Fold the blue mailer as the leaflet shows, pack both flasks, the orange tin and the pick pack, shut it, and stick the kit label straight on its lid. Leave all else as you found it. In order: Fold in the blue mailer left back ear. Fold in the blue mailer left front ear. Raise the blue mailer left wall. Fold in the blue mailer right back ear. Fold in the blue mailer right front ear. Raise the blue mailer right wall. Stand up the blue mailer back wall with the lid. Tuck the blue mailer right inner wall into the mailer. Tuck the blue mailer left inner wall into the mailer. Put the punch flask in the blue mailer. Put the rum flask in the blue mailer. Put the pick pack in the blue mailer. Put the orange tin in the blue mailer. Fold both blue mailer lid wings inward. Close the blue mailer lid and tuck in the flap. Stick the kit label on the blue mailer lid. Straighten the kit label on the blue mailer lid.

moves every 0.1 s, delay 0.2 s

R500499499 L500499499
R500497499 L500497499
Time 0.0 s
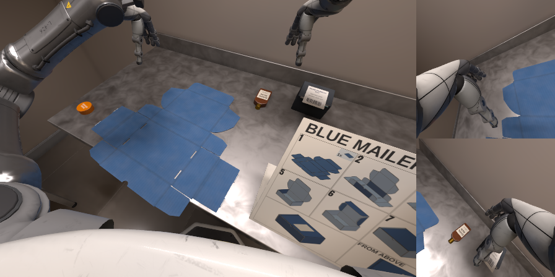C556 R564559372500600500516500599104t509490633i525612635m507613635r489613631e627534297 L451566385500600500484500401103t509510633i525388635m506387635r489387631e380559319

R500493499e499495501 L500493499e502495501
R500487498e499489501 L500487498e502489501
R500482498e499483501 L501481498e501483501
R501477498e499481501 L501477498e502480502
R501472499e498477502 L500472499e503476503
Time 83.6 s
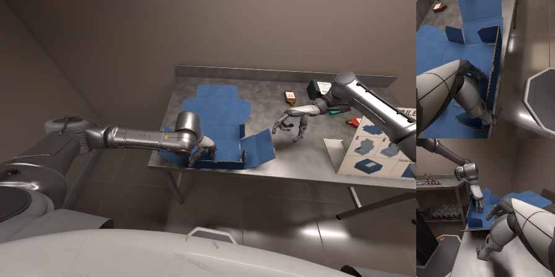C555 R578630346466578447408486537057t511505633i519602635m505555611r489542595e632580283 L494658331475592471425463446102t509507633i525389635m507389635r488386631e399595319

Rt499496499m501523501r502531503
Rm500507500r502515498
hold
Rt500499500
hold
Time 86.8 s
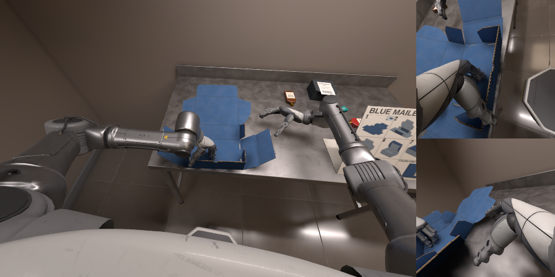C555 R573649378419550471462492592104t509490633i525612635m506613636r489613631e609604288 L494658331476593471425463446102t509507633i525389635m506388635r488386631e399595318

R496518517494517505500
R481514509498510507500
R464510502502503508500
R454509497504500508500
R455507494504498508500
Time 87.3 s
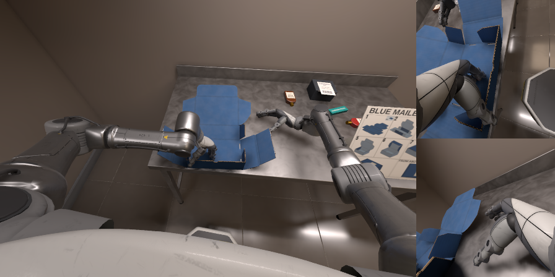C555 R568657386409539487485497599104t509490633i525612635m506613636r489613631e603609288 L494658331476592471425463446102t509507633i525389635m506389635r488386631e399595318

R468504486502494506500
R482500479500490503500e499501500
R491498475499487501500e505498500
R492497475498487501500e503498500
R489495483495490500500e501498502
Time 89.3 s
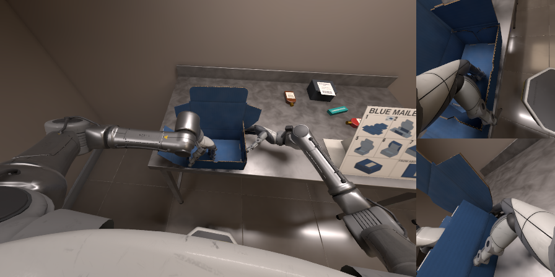C555 R539650356408526470476526594104t509489632i525613635m507615635r489615631e610623261 L494658331476592471425463446102t509507633i525389635m507388635r488386631e399595319

R496494503489506499500t501504501m500497501r500497501
R496498499496510502500t501505501i500499500
R495501496500512504500i501502499r500496501
R495502496502512505500r500496501e498513477
R494504494506513506500i500504499r500495501e494517472
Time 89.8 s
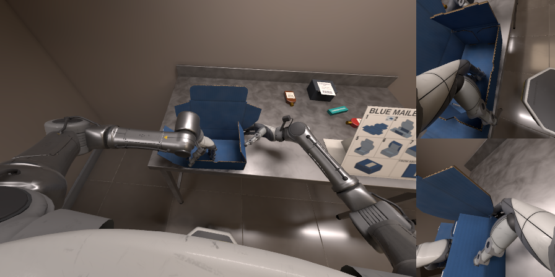C555 R538648358406522475487545589104t509490632i524608636m506612636r489615631e614619263 L494658331476593471425463446102t509507633i525389635m507389635r488386631e399595318

R494506493509514508500
R494507493509512508500i500504499m500501500 Lm500476495
R495508494508508507500i500502499r500495501
R496508498508505505500
R497507502507503502500
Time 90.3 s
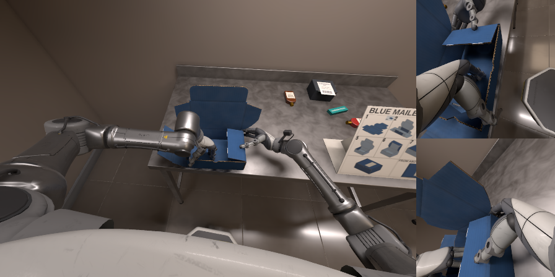C555 R536648357401512496500533594103t509494633i525614634m507612636r488614631e610627250 L494658331476593471424463446102t509507633i525389635m507389635r488386631e399595319

R497506508505502501500i499500500
R498505514502502500500r501499501
R499504519501502500500i499502499r500503500
R500503521 Lm501478496
R501503520501502500500i500502500r500503499
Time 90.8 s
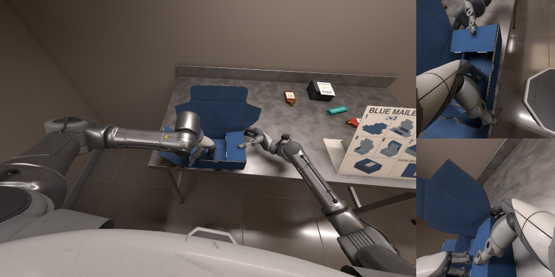C555 R535650361400509500502526596104t509491633i525611635m507612636r489610632e606630250 L494658332476593471424463446102t509507633i525389635m506388635r488386631e399595319

R502504519 L498510499
R501506513502502499500 Lm501478496
R501508506
R501508502 Lm501479496
R501508502
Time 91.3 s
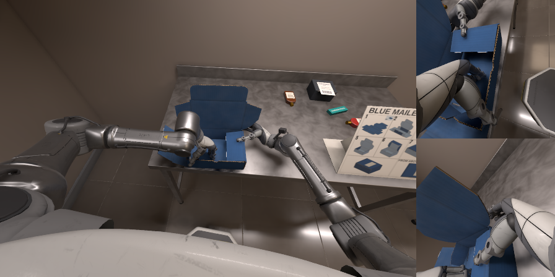C555 R535650368400509502504526596104t509490632i525612635m507612636r489613631e603629257 L494658332476593471424463446102t509507633i525389635m506388635r488386631e399595319

hold
Lm501480497
hold
hold
L498491498m502480497
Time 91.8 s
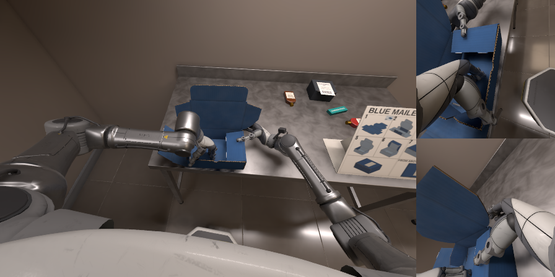C555 R535650369400509503505527596104t509490632i525612635m507612636r489613631e603629258 L494658332476593471424463446102t509507633i525389635m506387635r488386631e399595320

L499474496496502503500t501495502i500499500m501493500r501502500
L506473501497504500500t500496501i500503500m500515501r501506500
L512483504499506498500t500498500i500507500m499525502r500509500
L515490506501507497500t500502500i500510500m499519501r500510500
L515492507501507497500i500510500m500511501r500510500
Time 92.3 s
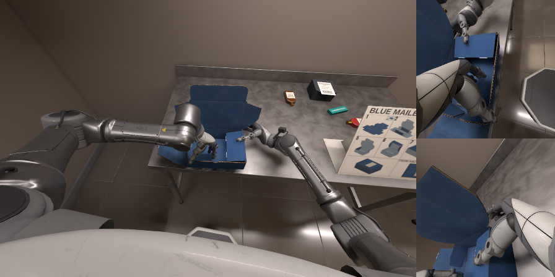C555 R535650368400509503505528596104t509490632i525612635m507612636r489613631e603629257 L495650331475592470423462449098t510503634i524392636m507386635r489391631e399591321

L515493507501507496500i500510500m500509500r500510500
L514493507502507496500t500501500i500510500m500509500r500511500
L514493507502507496500i500510500m500510500r500511500
L515493507502507496500i500511500m500511500r500511500
L516494506502506495500i500511500m500511500r500511500
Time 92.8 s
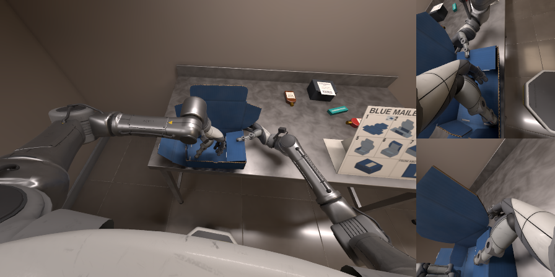C555 R535650368400509503505528596104t509491632i525612635m507612636r489613631e603629257 L502646334477594476415468459083t509506634i524408636m506406635r489407631e404589325

L516495505502506495500i500511500m500511500r500511500
L516495504502507496500i500506500m500511500r500505500
L516495503502507496500i500505500m500505500r500505500
L517495502502507496500t500493501i500505499m500502499
L517496501502506496500t501474502i499514497m500505498
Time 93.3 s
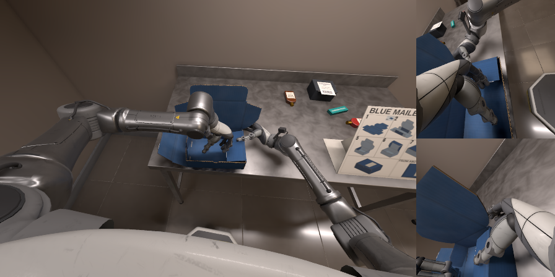C555 R535650368400509503505528596104t509491632i525612635m507612636r489613631e603629257 L511643337481596482408476469067t509507634i524423636m506423636r489422631e409589328

L517496500502506496500t500499500i501500500m500502500
L517497499502507495500t500503499i501496501
L517498499501507495500t499506498
L517498498501507496500t501496498
L517498497502507496500t501492499
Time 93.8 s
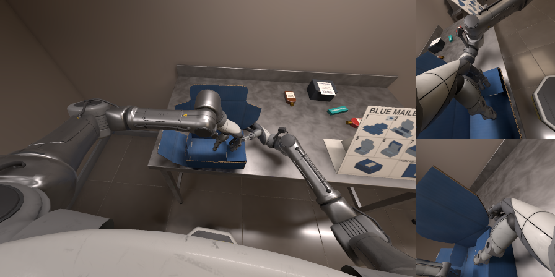C555 R535650368400509503505528596104t509491632i525612635m507612636r489613631e603629257 L520641338487598487403484480057t510500635i525426635m506426635r489424631e415589330

L516499496502506495500t501492500
L517500495502506495500t501491500
L517501496502507496500t502490500
L517501496502507496500t502489500
L515503497502507496500t502489500
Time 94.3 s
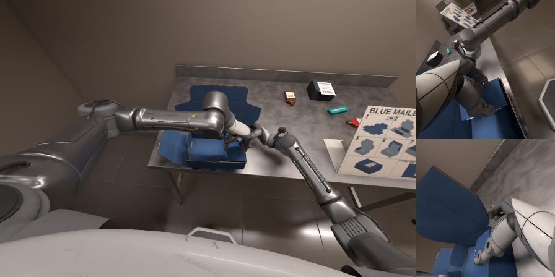C555 R535650368400509503505528596104t509491632i525612635m507612636r489613631e603629257 L530641336493599491401492492046t512488634i525425636m506425635r489424631e420590331

L511508497502506495500t501494500
L506513498502506495500t501495500
L501517499501504494500t500493499i499505499m500502499
L499518500500501493500t502478495i499512497m500506498
L497519500500500493500t500499500i500499500m500499500
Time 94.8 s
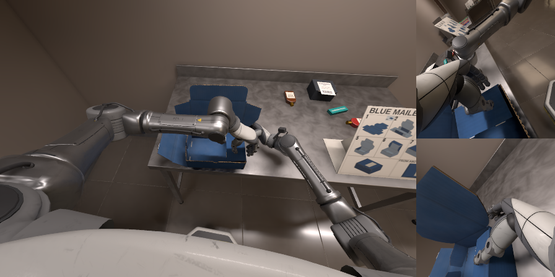C555 R535650368400509503505528596104t509491632i525612635m507612636r489613631e603629257 L536645335500600495400500504034t514476634i525425636m506426635r489424631e424593330

L497520501500499493500t500498500i500502500m500500501r500503500
L496524501499499490500t499501501r500506500
R501505500 L497524500499499487500t499499500r500506500
R501497499 L497525500499499486500t499500500m500501499r500501500
R501489499 L497524500499499487500t500497500i499506499m500504499r500502499
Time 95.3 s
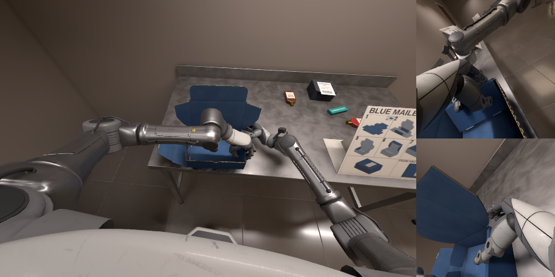C555 R535650368400509503506528596104t509492633i525612635m507612636r489613631e603629257 L536654335515599495401516503024t516468633i525428635m506427635r489427632e419601324

R500488500 L498515500500499491500t500495499r500503499
Rt500498500 L499506499t500493499r500502499
Rt499496500 L500504498t500492498i500506498
L501504498t500491498i500507498
Lt500490498
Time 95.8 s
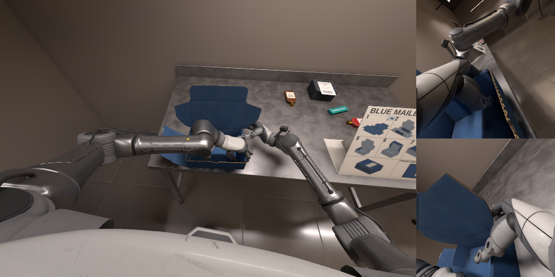C555 R535647368400509503505525597103t509493633i525612635m507612636r489613631e604629255 L536660335530595495405531502024t516468633i524428635m507428635r489427632e414607316

L502504498t500489498i499508499m500504499
Lt500488497i499508498
L502505498t500487497i499509498
Lt501486496
Lt501485496i499509498m500504499r500503499
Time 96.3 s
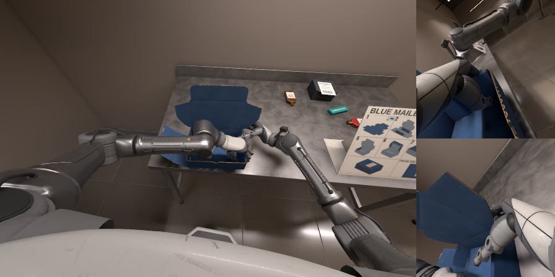C555 R535647368400509503505525597104t509490633i525612635m507612636r489613631e604629255 L537661335530595495405530502022t516467633i525430635m507429635r489427631e415608316

Lt501485495i499510497
Lt501484495m500504498
Lt501484495i499510497m499504498
Lt501482495i499512497m499506499
Lt501482494r500502500
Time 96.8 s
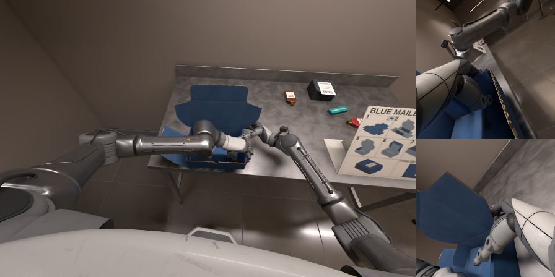C555 R535647368400509503505525597104t509490633i525612635m507612636r489613631e604629255 L537661335531595495405531502017t516464632i525431635m507430634r489429631e415608316

L500503498t501481493i498513496m500507498
Lt500481493i498515495m500508497r500503500
Lt500481493r500504499
Lt500480493i498515496
Lt500479492i498515495m500507498r500503499
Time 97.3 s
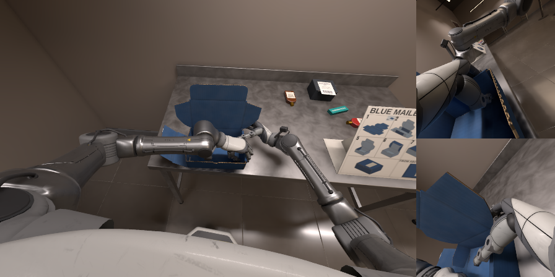C555 R535647368400509503505525597104t509490633i525612635m507612636r489613631e604629255 L537661335531595495405531502010t517460632i525434634m506433634r489431631e415608316

Lt500478491i498516495m500508498
R500499498 Lt500478490i498516494m500508498r500503500
Lt500478490i497517494m500508498
Lt500477489i497518493m500509497r500503500
Lt500476489i497519493m499510497r500504499
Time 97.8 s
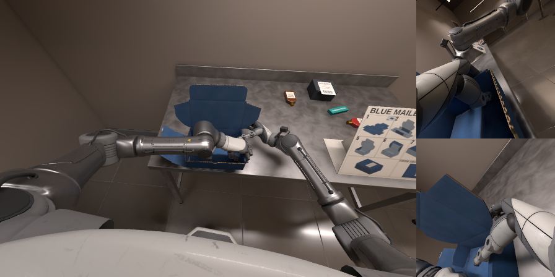C555 R535647367400509503505525597104t509490633i525612635m507612636r489613631e604629255 L537661334531595495405531502004t518457631i525437634m507436634r489434630e415608315

Lt500474487i497520492m499510496r500504499
R499502500 Lt500472487m499511496r500504499
R499507500 Lt501471485i497521491r500504499
R499509499 Lt501470484i498522490
R499509499 Lt501469484m500511495r500505499
R500509499 Lt500468483i500523489
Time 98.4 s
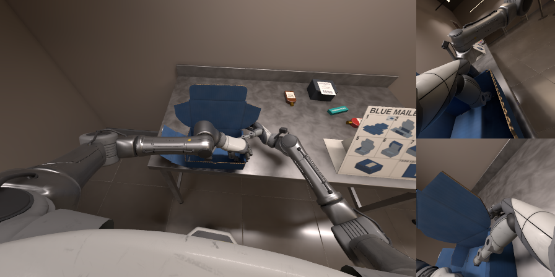C555 R535649368400509503505525597104t509490633i525612635m507612636r489613631e603629255 L537661334531595495405531503003t518457632i520438635m506437635r489435631e415608316

R500511498 L499502499499500500500t500468483i497523490m499512495
R500511498 Lt500483493i498512496m499506498r500502499
Rt500503501 L498502499t500499500i499500500m499500500r500499500
R500510497t501504501 Lt500499500i499500500r500500499
Rt501506502 Lm500501500r500501500
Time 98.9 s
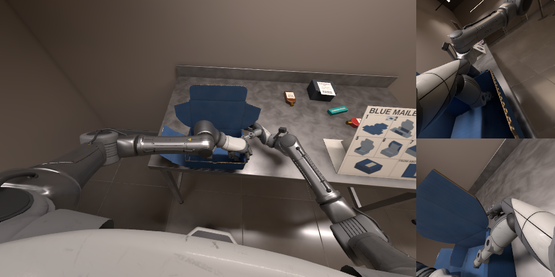C555 R535650369400509503505528596104t508487632i525612635m507612636r489613631e603629257 L538661335531595494405531503004t517458632i525438635m506437635r489435631e415608317

hold
Rt501506502
Lt499501501i500503499r500501500
Rt501508502 Lt500496499i499506498m500503498
Lt500490497i499509497m500504498r500502499
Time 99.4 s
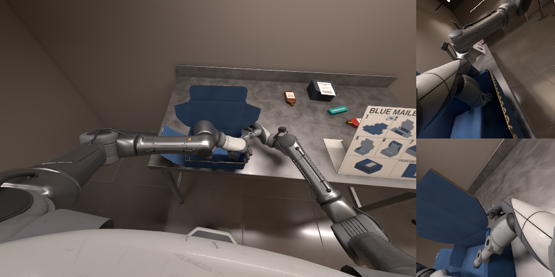C555 R535650369401510503506529596104t508487632i525612635m507612636r489613631e604629257 L537662335531595494405531503007t517459633i525436636m506435636r489434631e415608317

Rt501508502 Lt500491497
Lt500496499i500504499m500502500r500501500
L499500500t500501500i500499500m500500501r500500501
L498499500t500502500m500499500r500499500
Li500499500r500499500
Rt501507502 L498499500t500502500i500499500m500499499r500499499
L498498500m500499500r500499500
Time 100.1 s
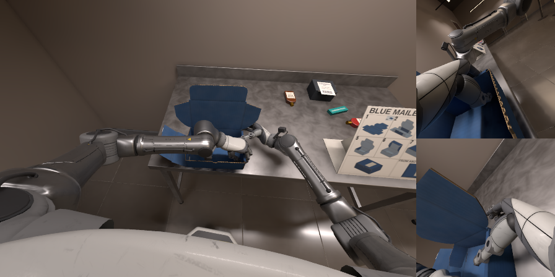C555 R535650369401510503506529596104t509490633i525612635m507612636r489613631e604629257 L537661335531595494405531503008t517459633i525435636m506435636r489433632e415608317

Rt501508502 L499491500500500503500t499505501i499495500m500495500r500495500
L501480500500500508500t498510501i499491499m500491499r500492500
R500502497t501507501 L503471500500500511500t498514501i499488499m500488499r500489499
R500491497t501505501 L504469500500501513500i500492500m500492500r500493500
R507487497505496499500t500503500 L503469499501501513500t499507500i501497500m500497500r500497500
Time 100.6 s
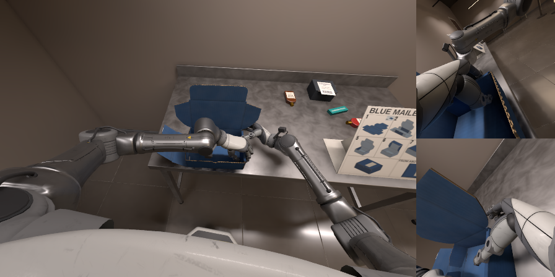C555 R535650369401510503506529596104t509491633i525612635m507612636r489613631e604629257 L537658335526596494403526502019t516465634i524429636m506429636r489428632e416606319

R518489495506491495500t500499500 L503468498501501513500
R526494491507487492500t499495499 L490472498500501509500
R530496491506485491500 L468480500499500502500
R529497490505485490500 L450487503499500497500
R526495489505485489500t500498500 L442489503499500495500
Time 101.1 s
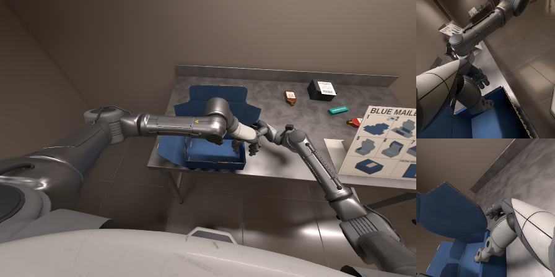C556 R541647365402517493497522597103t509493633i525612635m507612636r489613631e608625257 L535642334505600495400505504038t514476634i525422635m506421635r489421631e421594328

R524494486505485489500 L443489503499500494500
R523491484505485489500 L444489503499500494500
R520490482504486489500 L445490502499500495500
R516487480504486489500 L445490503498499495500e451468476
R512486479504485489500 L444490504498499495500e455465475
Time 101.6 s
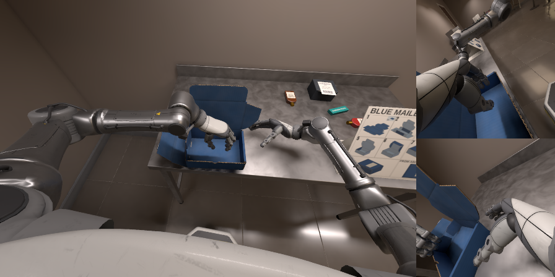C556 R556646358411536471475516595104t509489633i525613635m507612636r489613631e618616261 L509636336513599494401513503038t514476634i525422635m506421635r489421631e393585319

R511486479504485489500 L444492505499500495500
R510486480504485490500 L444494507499500495500
R511486480504485490500 L444496508498500495500
R502485479504487488500 L444497510499499495500
R486482478505490484500 L445499512499499495500
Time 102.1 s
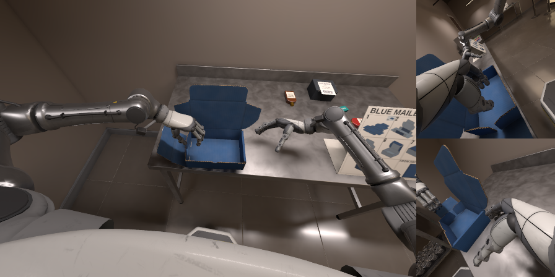C555 R564640347430554454455516588104t509490633i525613635m507612636r489613631e627607262 L481631338522597493403522502038t514476634i525422635m506422635r489421631e370568305

R473480477505493482500 L444501512499500495500
R468480477505494482500 L444502513499500495500
R466483479505494483500 L444502513499500495500e491499483
R464485483505493483500 L445502513498499495500e494499488
R461490487505493483500 L457502510499499496500
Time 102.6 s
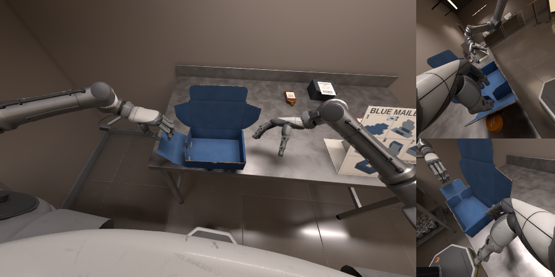C555 R557632336456574450446523581104t509490633i525613635m507612636r489613631e633599263 L452630344531595492405532501038t514476634i525422635m506422635r489421631e359562290

R459494492505494482500 L477501505
R458497495505494482500
R458498498505494483500
R458502499505494484500 L501499500500500500500
R458507499505494484500
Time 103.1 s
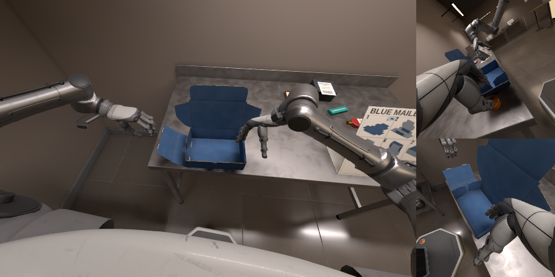C555 R538628331489588454446534577104t509490633i525613635m507612636r489613631e625596280 L436631348537592491407537500038t514476634i525422635m506422635r489421631e357562285

R465519498504495488500
R476536498
R489549497
R497555495501500501500 L502499498
R501550494
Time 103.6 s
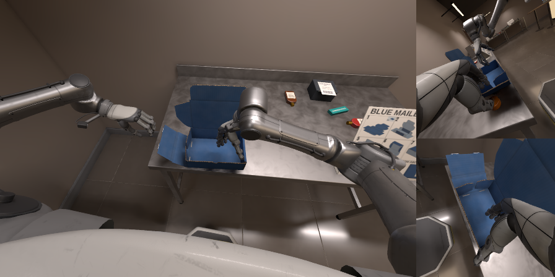C556 R520636331514590460448541575104t509490633i525613635m507612636r489613631e606598295 L436631348537592490407537500038t514476634i525422635m506422635r489421631e357562285

R501539493
R501525494
R501512496
Rm500504500
hold
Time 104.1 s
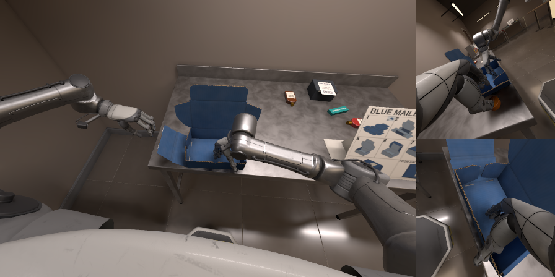C555 R518658329513591461448540576104t509490633i525613635m506609635r489613631e604608288 L436631348537592491407537500038t514476634i525422635m506422635r489421631e357562285

Rm501506500
R503506497
Rm500507501
Rm500508501 L501498500
Rm500509501
Rm500510500
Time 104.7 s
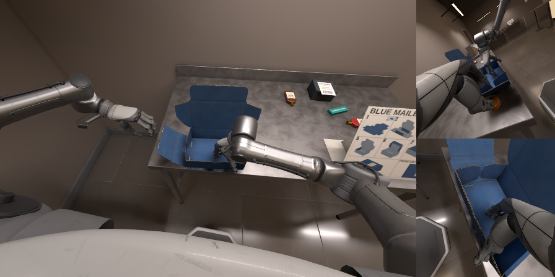C555 R518658330512592463448537577104t509490633i525613635m506609635r489613631e604609288 L436631349537592491407537500038t514476634i525422635m506422635r489421631e357562286

Rm500511500
hold
Rm500512500
R503508497m501513500
R503510497
Rm501514499
Rm500516499
Rm500517498
Rm500518498
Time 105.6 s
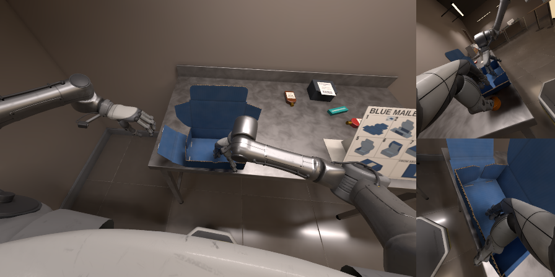C555 R518658330512593464448537577104t509490633i525613635m507608636r489613631e604609288 L436631349537592491407537500038t514476634i525422635m506422635r489421631e357562286

R503510497495499498500m500519498 L501501500500500499500
R505509498495494498500m500520498 L500510502500500494500
R507509499495488499500 L498520504499499488500
R508510500495486499500m500521497 L498525505499499485500
R508510501495486498500m500522497 L500526505499500486500
R507510500495491498500t500501500 L509528503499500490500e516543499
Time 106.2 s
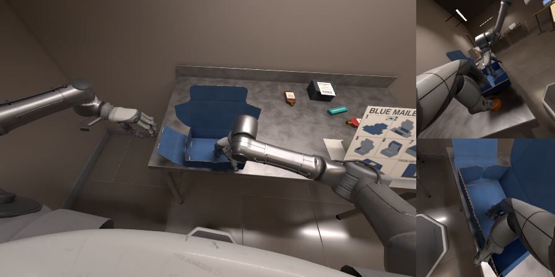C555 R519658331515593466441537572104t509489633i525613635m507609636r489613631e605607289 L435635350545589490411545500038t514476634i525422635m506422635r489421631e358569286

R505510499m500523496 L518531500499499494500
Rm500524496 L523532499500499496500
L523528499
Rm500525495 L526509499500500499500
L527487499
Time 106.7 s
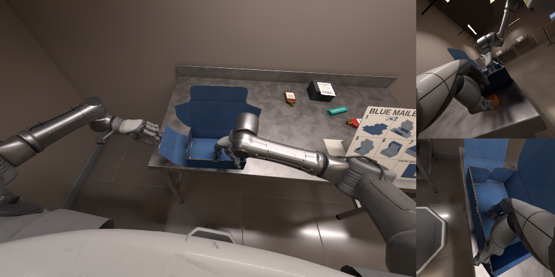C555 R521658332520593468433537564104t509490633i525613635m506609635r489613631e606605291 L441650351560579490420560498038t514476634i525422635m506422635r489421631e366589287

Rm500526495 L528476498e497490505
L530476498e497489507
Rt500501500m500526495 L537479498e502494510
L543484498e507499512
Rm500527494 L542491498500500501500e509500514
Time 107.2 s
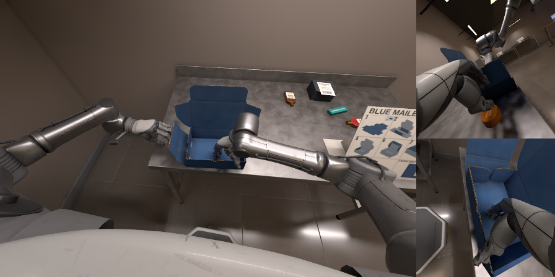C555 R521658332520593468433537564104t509490633i525613635m507609635r489613631e606605291 L455646351561579490421561499038t514476634i525422635m506422635r489421631e368590289

L536497498501500504500
Rt500501500 L529501498501501508500
Rt500502500m499527494 L525504499501501512500m501499501
Rt500503501m499528494 L521508499501501516500i500498501
L516510500501501518500
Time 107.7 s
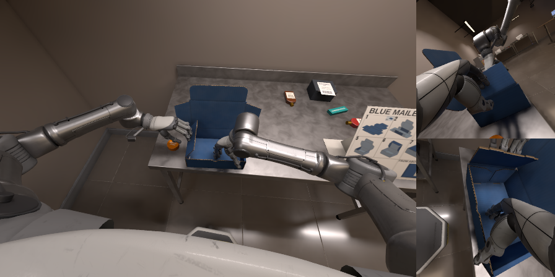C555 R521658332520593468433537564104t509491633i525613635m507609635r489613631e606605291 L474643350556582490417556499037t514476634i525423635m506423634r489421631e371588297

Rt500502500 L511509500501501516500m500495502e510475526
L507507500501501514500m500495502e509479521
Rm499528493 L505506500501501513500m500496502e509484518
L504505500501501512500m500497502
L504506501501501512500
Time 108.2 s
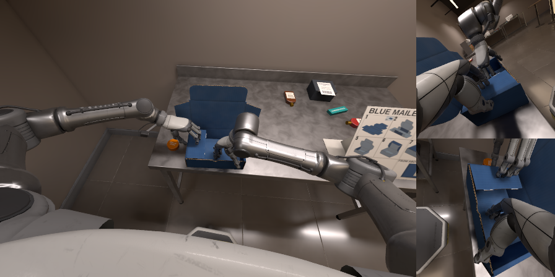C555 R520658332520592467433537564101t509494633i525613635m507610635r489613631e605605291 L481647350531595490405531502038t514477634i525421636m507422635r489421631e376577310

L504507500501501512500
L503507500501501512500m499500500
L502508500501501513500
Rm499528494 L502513501502502515500m500501499
L502519501503502517500m500502499
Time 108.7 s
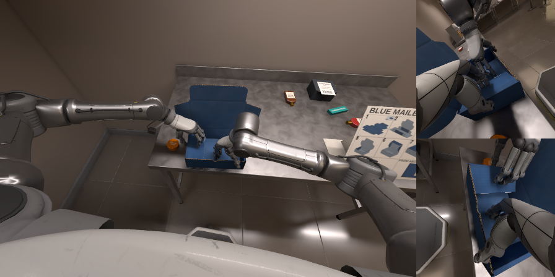C555 R520658331520592467433537564101t509494633i525613635m507610634r489613631e606605291 L482650349509599491401510504040t514477634i525421636m507419637r489421631e381572317

L502522501503501517500
L501521501503501517500i500503500m500501500r500502500
Rm499527494 L500513500502501511500t501496501i500501500r500505500
L499505500502500505500i500501500r500505500
Lt501496500r500505500
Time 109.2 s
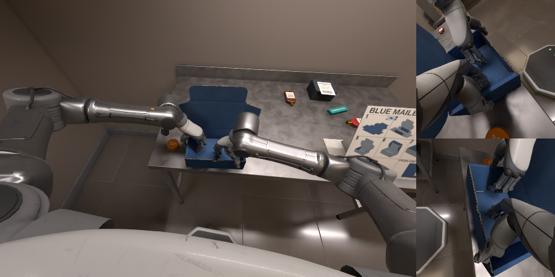C555 R520658331520592467433537564101t509494633i525613635m507610634r489613631e605605291 L481659350481598495402481506039t514477634i525422636m506420635r489421631e391574325

L498501500500500501500t501494500r500501500
L498501500t500498500i500502500m500501500
L498501500t501492498i499506499m500503499r500502499
L498501500500500501500t500492498r500503499
Lt500492498i499507499m500504499
